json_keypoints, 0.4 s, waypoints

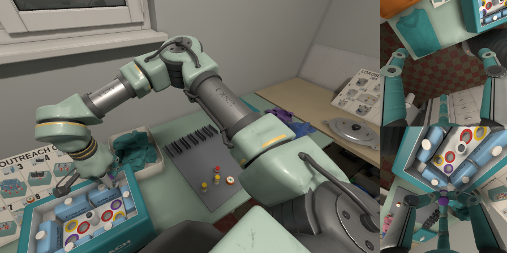R 452 -22 284, 6 -9 -99, 100 2 6, 15, tips 0 -16 146, 13 8 146, -14 8 146. L 412 467 541, 0 0 -100, 0 -100 0, 142, tips 0 82 147, 71 -41 147, -71 -41 147. Base. Head -38 41. Camera 93 -49 731, 59 -47 -66, -62 -79 0
{"right": {"points": [445.2, -12.0, 403.0, 434.6, -22.6, 282.6, 469.8, -21.8, 284.6], "thumb": [0.0, -15.6, 145.7], "index": [13.2, 7.9, 145.8], "middle": [-14.1, 7.7, 145.9]}, "left": {"points": [412.3, 466.9, 660.9, 412.1, 385.6, 541.1, 412.0, 547.7, 540.8], "thumb": [0.0, 82.0, 146.6], "index": [71.1, -41.0, 146.5], "middle": [-71.1, -41.0, 146.5]}, "base": [0.0, 0.0, 0.000], "head": [-0.665, 0.720]}

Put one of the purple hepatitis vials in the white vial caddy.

{"right": {"points": [449.0, 18.6, 378.5, 447.4, 7.1, 258.7, 467.2, 9.0, 259.9], "thumb": [0.0, -7.5, 142.2], "index": [2.5, 3.3, 140.2], "middle": [-3.8, 2.5, 140.8]}, "left": {"points": [412.1, 466.4, 661.2, 411.9, 385.1, 541.4, 411.9, 547.2, 541.1]}, "head": [-0.662, 0.720]}
